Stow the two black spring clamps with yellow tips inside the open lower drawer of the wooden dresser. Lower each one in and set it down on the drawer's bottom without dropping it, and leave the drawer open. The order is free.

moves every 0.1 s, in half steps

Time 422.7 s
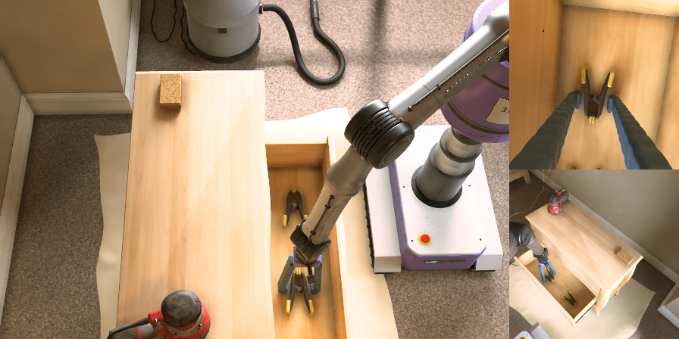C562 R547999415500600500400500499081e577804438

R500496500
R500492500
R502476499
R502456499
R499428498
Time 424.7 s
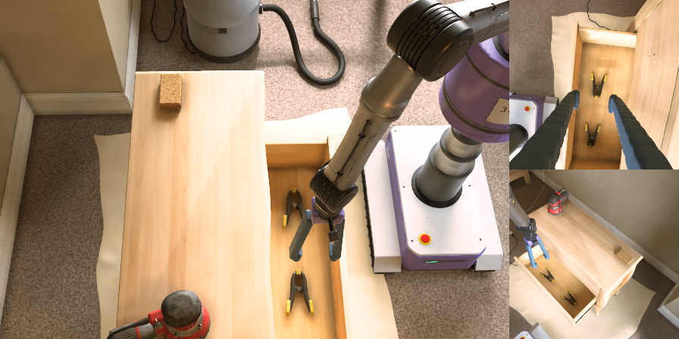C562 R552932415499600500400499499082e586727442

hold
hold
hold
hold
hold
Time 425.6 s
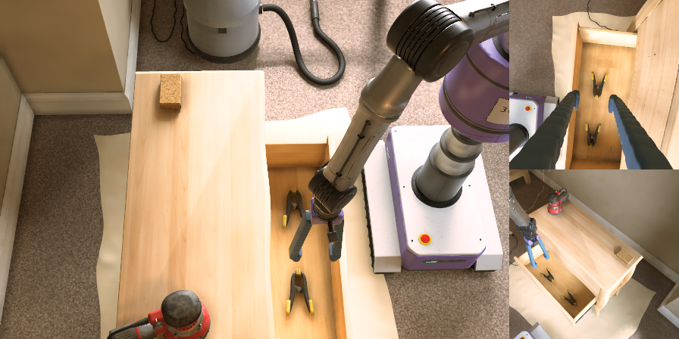C562 R552932415500600500400500499082e586727442

done
